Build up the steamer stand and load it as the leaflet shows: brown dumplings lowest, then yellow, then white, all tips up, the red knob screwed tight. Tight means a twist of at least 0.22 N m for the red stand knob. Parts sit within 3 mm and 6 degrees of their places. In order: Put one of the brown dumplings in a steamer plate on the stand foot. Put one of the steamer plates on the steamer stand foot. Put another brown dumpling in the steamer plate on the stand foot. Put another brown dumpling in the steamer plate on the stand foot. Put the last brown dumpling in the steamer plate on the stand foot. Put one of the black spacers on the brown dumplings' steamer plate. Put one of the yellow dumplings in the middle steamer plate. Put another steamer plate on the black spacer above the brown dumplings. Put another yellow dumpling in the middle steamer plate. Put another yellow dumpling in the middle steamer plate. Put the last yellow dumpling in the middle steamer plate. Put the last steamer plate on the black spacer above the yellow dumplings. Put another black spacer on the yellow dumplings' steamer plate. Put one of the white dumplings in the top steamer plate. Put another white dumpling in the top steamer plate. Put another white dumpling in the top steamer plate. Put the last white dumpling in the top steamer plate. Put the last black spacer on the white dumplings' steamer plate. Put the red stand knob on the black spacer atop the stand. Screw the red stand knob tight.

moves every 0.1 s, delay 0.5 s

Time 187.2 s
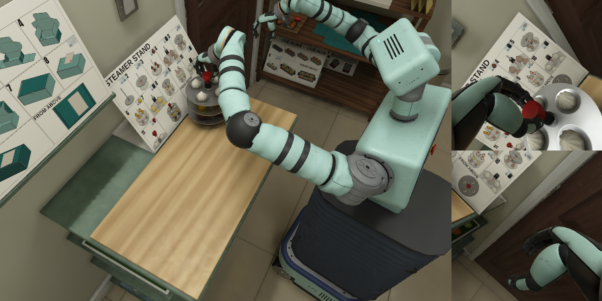C553 R538692530500600500412500547043t513512604i520567605m505568606e625681524 L486685465499600500580500440025t515479604i520440605m505441604e512651377

L501502499500520500500
L501502499500520500500
L501502499500520500500
L501502499499520500500
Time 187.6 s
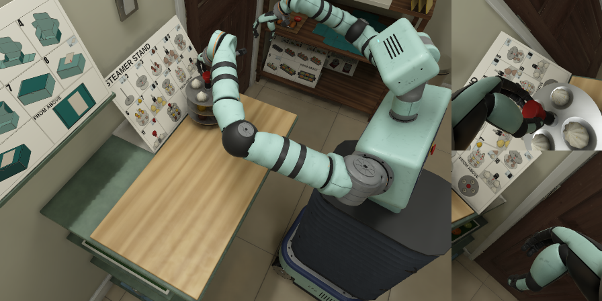C553 R538692530500600500412500547043t513512604i520567605m505568606e625681524 L486685465500600500559500419025t515479604i520440605m505442604e510656374

L502502499499518500500
L502502499500514499500t495474490
L502502499500509499500
hold
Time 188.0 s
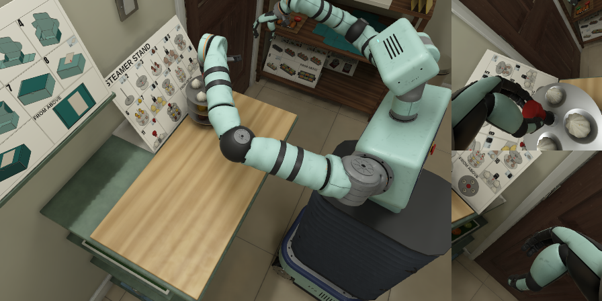C553 R538692530500600500412500547043t513512604i520567605m505568606e625681524 L485685465499600500533501406025t515479604i519440605m505442604e509660373

Lt493474490
hold
hold
L502501499t496486496i500508498m501506498
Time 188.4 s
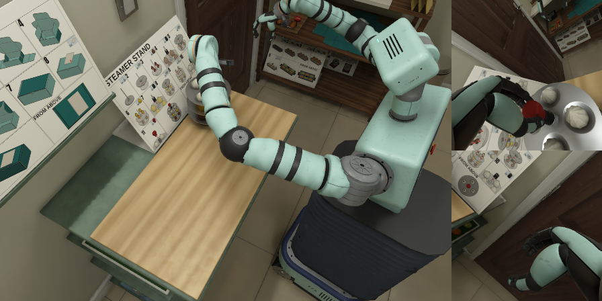C553 R538692530500600500412500547043t513512604i520567605m505568606e625681524 L485685466500600500509500400025t517479604i519440605m505442604e509663376

L502500499t501500500i500501500m500501500
L502499499t500501500i500499500m500499500
L502498499t500501500i500498500m500499500
Lt499501500i500498500m500498500
Lt499502500i500497500m500497500
Lt498507500i500496500m500494500
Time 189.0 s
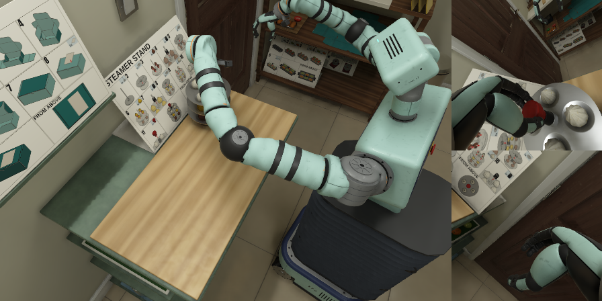C553 R538692530500600500412500547043t513512604i520567605m505568606e625681524 L485685466500600500506500400025t516479604i519440605m504441604e509663376

Lt497506500i500498500m501495500
L500497498t497504500m501497500
L500488497t498504500i501497500m501497500
L499479495t498503500
L495473489500498501500t499503500
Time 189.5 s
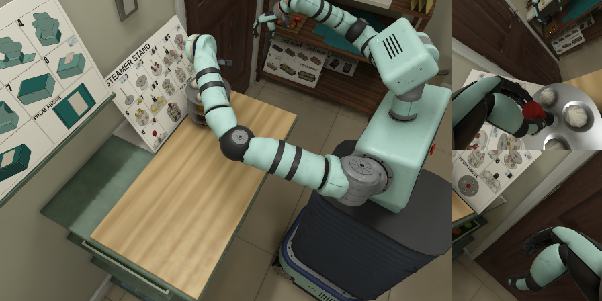C553 R538692530500600500412500547043t513512604i520567605m505568606e625681524 L486685466500600500505500400031t517482604i519437605m504439605e509663377

L490471480500496500500
L483476470500494500500i500499500
L477485461500492500500e497493476
L474493456500491500500e497496469
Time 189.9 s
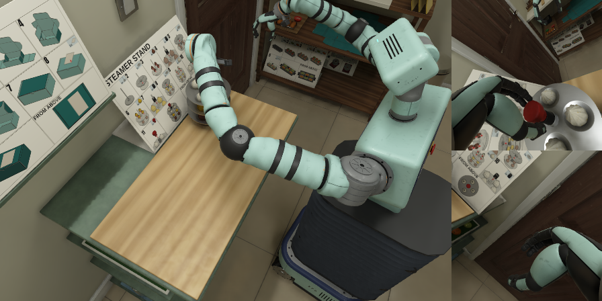C553 R538692530500600500412500547043t513512604i520567605m505568606e625681524 L485683465500600500505500400040t514487604i519435605m505434605e509662377

L474499455500491500500
L474504455500491500500
L475507456499491500500
L476506459499492500500
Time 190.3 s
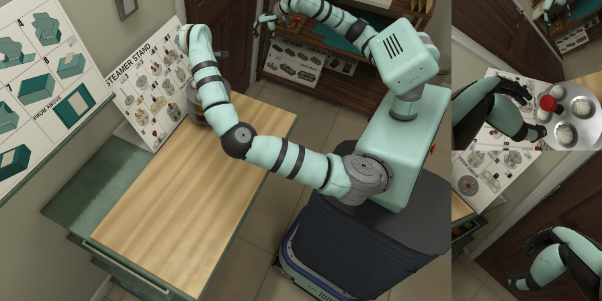C553 R538692530500600500412500547043t513512604i520567605m505568606e625681524 L480673457500600500511500401045t513490604i520432605m505432605e509657373

L478505463500494500500
L484504471500496500500
L490501481
L496499491
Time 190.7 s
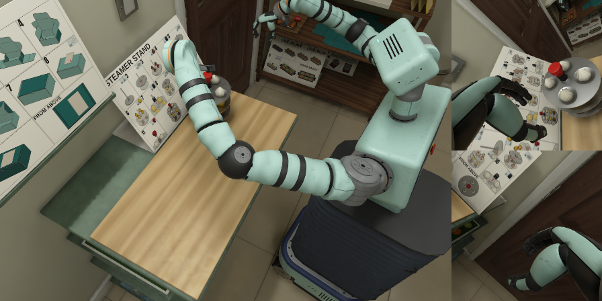C553 R538692530500600500412500547043t513512604i520567605m505568606e625681524 L468672438500600501524501403045t513490604i520432605m505432605e508656357

hold
hold
hold
hold
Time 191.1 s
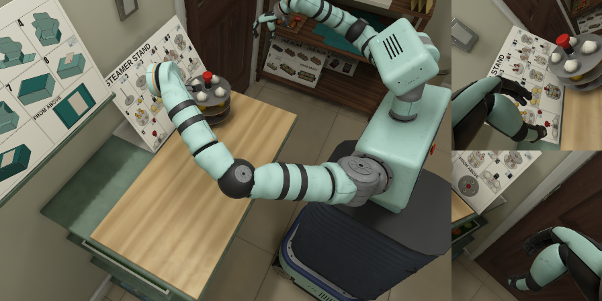C553 R538692530500600500412500547043t513512604i520567605m505568606e625681524 L459675422500600500533500406045t513490604i520432605m505432605e508659347

L501498499
hold
hold
hold
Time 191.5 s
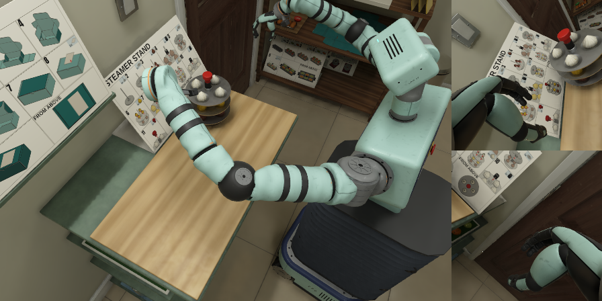C553 R538692530500600500412500547043t513512604i520567605m505568606e625681524 L457675420500600500534500406045t513490604i520432605m505432605e508659347

hold
hold
hold
hold
hold
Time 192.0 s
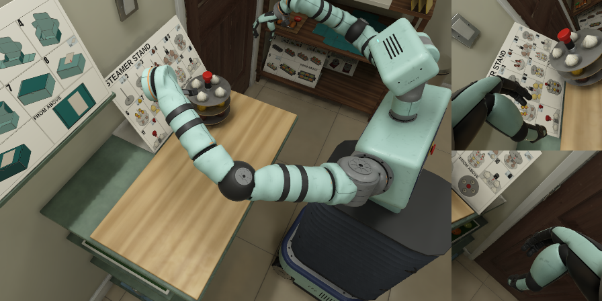C553 R538692530500600500412500547043t513512604i520567605m505568606e625681524 L457675420500600500534500406045t513490604i520432605m505432605e508659347

hold
hold
hold
hold
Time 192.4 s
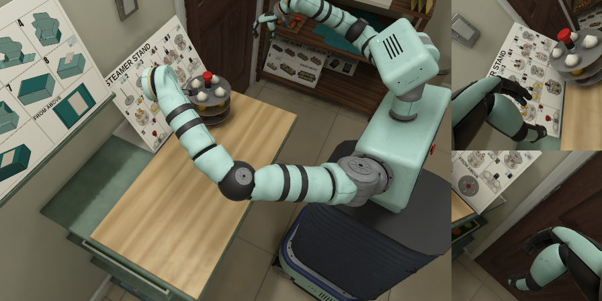C553 R538692530500600500412500547043t513512604i520567605m505568606e625681524 L457675420500600500534500406045t513490604i520432605m505432605e508659347

hold
hold
hold
hold
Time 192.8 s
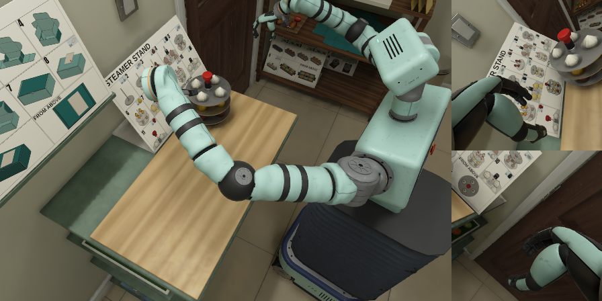C553 R538692530500600500412500547043t513512604i520567605m505568606e625681524 L457675420500600500534500406045t513490604i520432605m505432605e508659347

done
